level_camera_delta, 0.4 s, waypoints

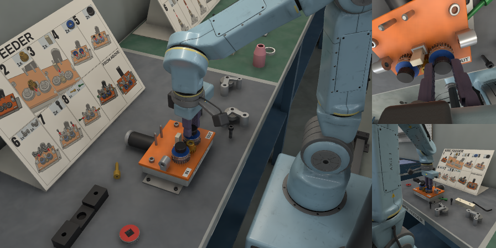R -9 614 678, -1 100 0, 53 0 85, 24. Camera 698, -2 66 75, 100 3 0

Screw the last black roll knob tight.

R495501508499594500491
